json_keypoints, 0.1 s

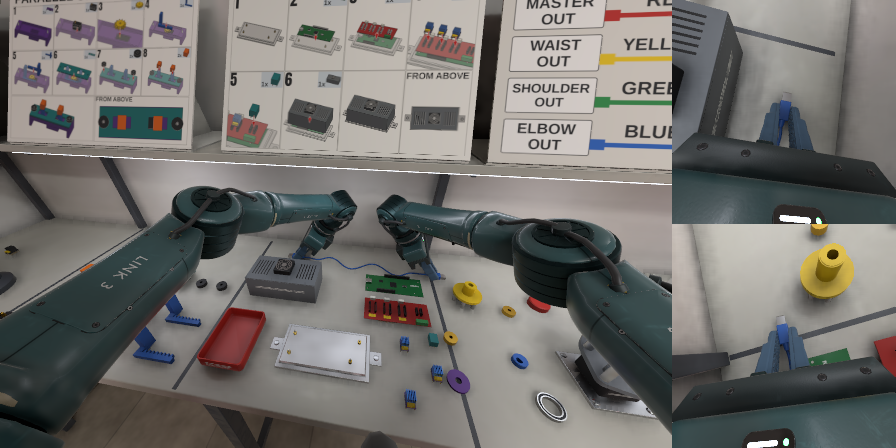R 585 -168 16, -5 -59 -81, -100 8 1, 14. L 601 201 17, 1 59 -81, 100 -2 0, 14. Base. Camera 117 15 436, 84 13 -53, 16 -99 0
{"right": {"points": [591.0, -96.8, 112.4, 601.7, -168.9, 15.6, 567.7, -166.1, 15.7]}, "left": {"points": [600.3, 130.5, 113.5, 618.5, 200.9, 16.5, 584.5, 201.4, 16.5]}, "base": [0.0, 0.0, 0.000]}

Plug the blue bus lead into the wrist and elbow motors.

{"right": {"points": [590.3, -97.7, 108.8, 592.6, -168.8, 11.7, 572.7, -167.1, 12.0]}, "left": {"points": [600.7, 130.4, 113.6, 611.8, 200.9, 16.6, 591.8, 201.2, 16.6]}, "base": [-0.1, -0.2, 0.000]}
